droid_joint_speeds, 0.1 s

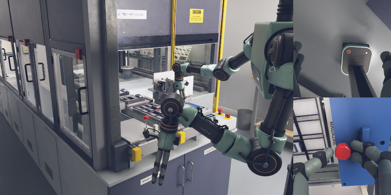R joints 34 44 47 35 -90 -169, 495 -625 284, 0 0 -100, -78 63 0, 29, tips 0 -23 146, 12 22 146, -12 23 147. L joints 2 -2 120 -3 -114 89, 428 230 310, 13 1 -99, 2 -100 0, 126, tips 0 75 145, 12 -74 147, -12 -74 147. Torso joints 931. Base. Camera 278 989 798, 25 -92 -29, -97 -26 0

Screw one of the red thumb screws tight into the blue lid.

[0.00, 0.00, 0.00, 0.00, 0.00, 0.00, 0.85, 0.000, 0.000, 0.000, 0.000, 0.000, 0.000, 0.000, 0.000, 0.000, 0.00, 0.00, 0.00, 0.00, 0.00, 0.00, 0.00, 0.000, 0.000, 0.000, 0.000, 0.000, 0.000, 0.000, 0.000, 0.000, 0.000, 0.000, 0.000, 0.00]
